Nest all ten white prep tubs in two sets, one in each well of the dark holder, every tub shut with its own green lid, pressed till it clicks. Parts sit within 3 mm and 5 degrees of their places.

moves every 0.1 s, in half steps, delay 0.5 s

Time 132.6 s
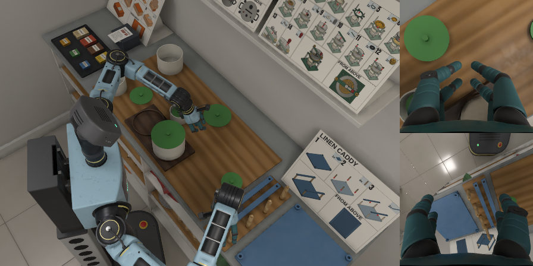C556 R528804362500600500475500597112t519434631i519566631m481566631r481434631e493772298 L511846489540592503507500400015t519515631i519484631m481485631r481515631e420786526

L573512390
L573516390
L571518392
L570520396
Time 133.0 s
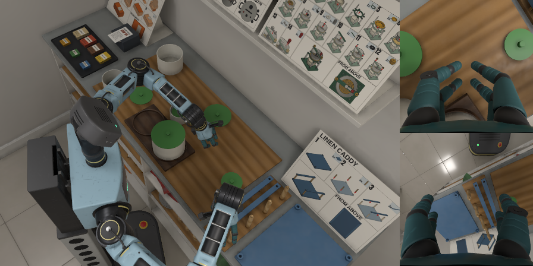C556 R528804362500600500475500597112t519434631i519566631m481566631r481434631e493772298 L524848470540592503507500400015t519515631i519484631m481485631r481515631e442791520

L563522407
L545526431
L528526457
L512518481
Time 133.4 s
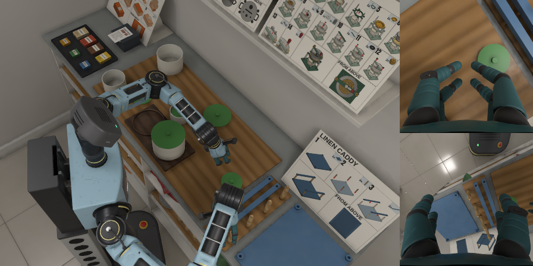C556 R528804362500600500475500597112t519434631i519566631m481566631r481434631e493772298 L538850451539592503507500400015t519515631i519484631m481485631r481515631e461794506

hold
hold
hold
hold
